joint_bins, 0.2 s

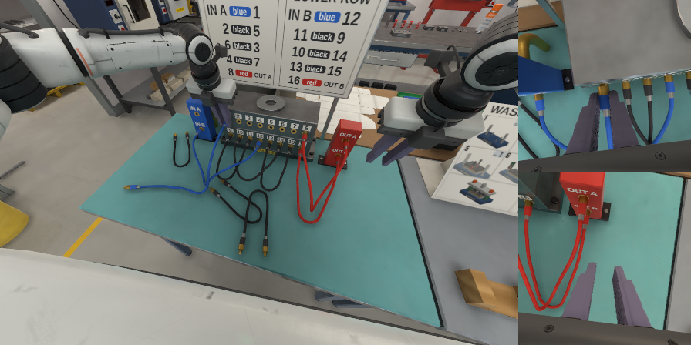R joints 89 51 -75 114 79 -97 66, 482 -228 1049, 29 -3 -96, -11 -99 0, 25. L joints 101 34 -106 74 92 -69 34, 632 221 993, 29 -3 -96, -11 -99 0, 15. Torso joints 401. Base. Head 10 52. Camera 142 13 1363, 61 11 -79, 17 -98 0

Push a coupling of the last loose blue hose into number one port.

128 128 128 128 128 128 128 50 127 127 128 125 128 128 126 0 128 128 128 128 128 128
